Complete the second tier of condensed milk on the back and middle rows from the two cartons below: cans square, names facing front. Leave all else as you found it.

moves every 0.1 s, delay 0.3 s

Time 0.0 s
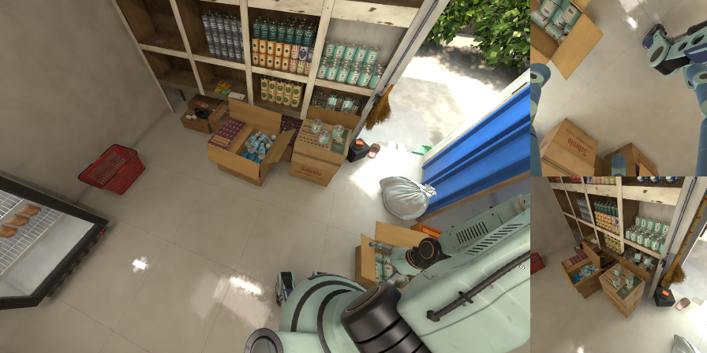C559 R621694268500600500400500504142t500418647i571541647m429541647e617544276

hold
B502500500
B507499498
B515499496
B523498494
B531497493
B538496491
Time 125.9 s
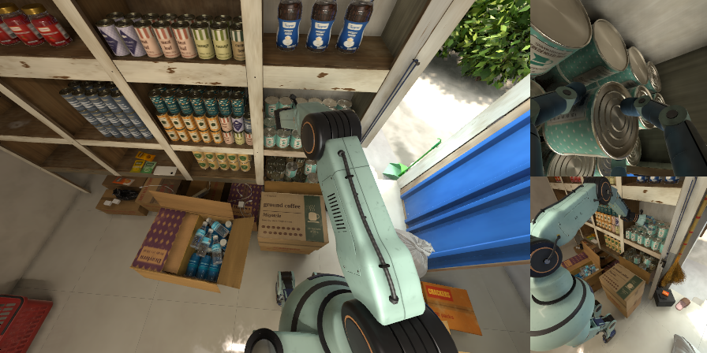C558 R564645432566538564574454451055t500455646i509506645m456525646e538573321

R500499500
hold
hold
R500499500
R501499501
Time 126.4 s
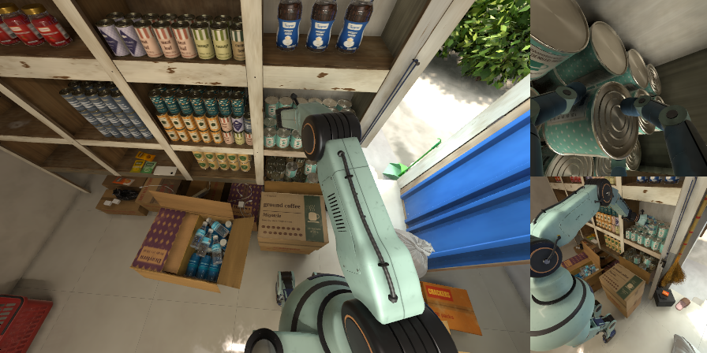C558 R564645433566538565574454451055t500455646i509506645m456525646e539574321

R503500503
R504500504
R504500505
R504500505
R503502504
R502502502
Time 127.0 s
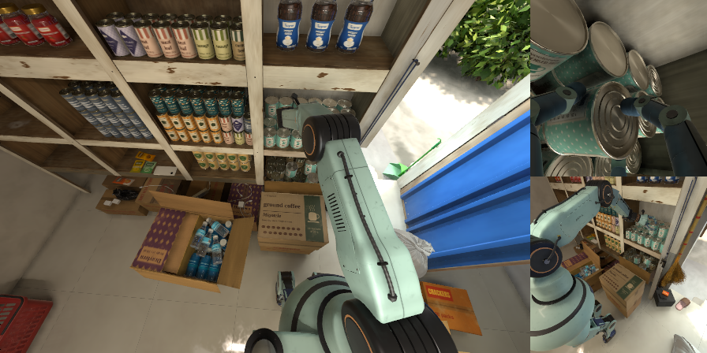C558 R565645435566538565574454451055t500455646i509506645m456525646e539576322

R501503501
R500502500
R499502499
R499501499
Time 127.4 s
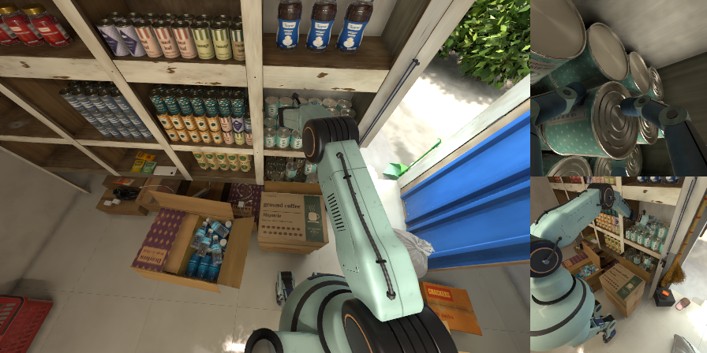C558 R567646436566538564574454451055t500455646i509506645m456525646e540578322

R500501500
R500501500
hold
hold
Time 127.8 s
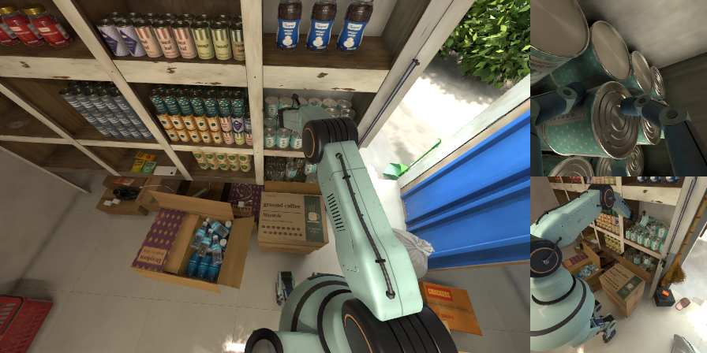C558 R567647437566538565574454451055t500455646i509506645m457525646e540579323

R501501500t500514497i492495496m518486496
Rt500500499i499500500m500500501
R500501500t500498500i502501500m498501500
Rt500497500i503502500m496502500
Rt500491501i514509500m491504500
Rt500483500i532519499m486507499
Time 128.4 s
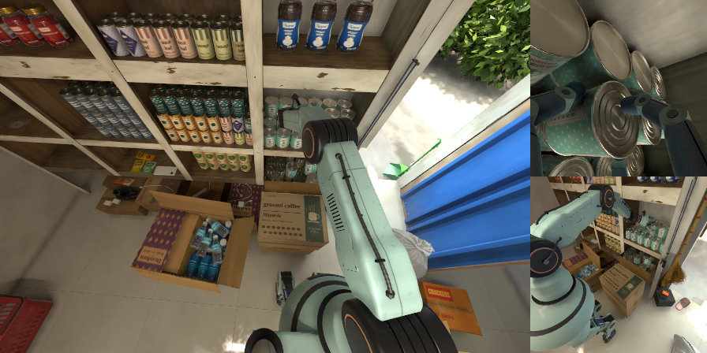C558 R567648437566538565574454451057t500453646i510506646m457526646e540580323

Rt500490500i536521499m492504500
Rt500500499i524514500m499500500
Rt500507500i510506500m506496500
Rm508495500
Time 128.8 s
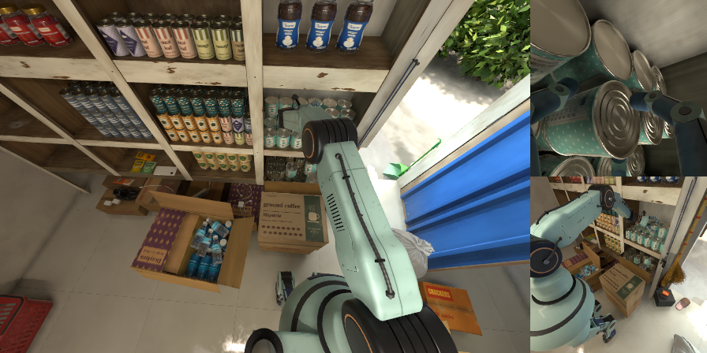C558 R567648437566538565574454451081t500443647i524514646m448531647e540580323

hold
hold
hold
hold
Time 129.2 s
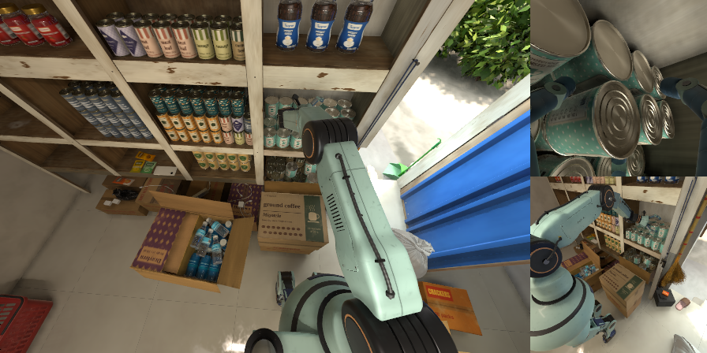C558 R567648437566538565574454451097t500444646i548528646m449529646e540580323

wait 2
R499500499
R498500498
R497499497
R495499495
R493498493
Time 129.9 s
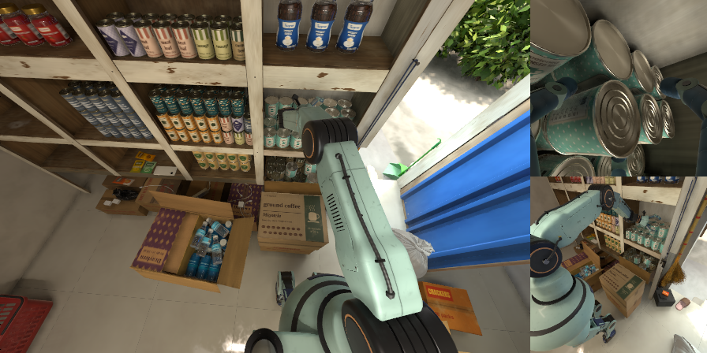C558 R567648436566538565574454451094t500445646i547528646m452528646e540580323

R492498492
R491498490
R489497489
R488497487499499500500
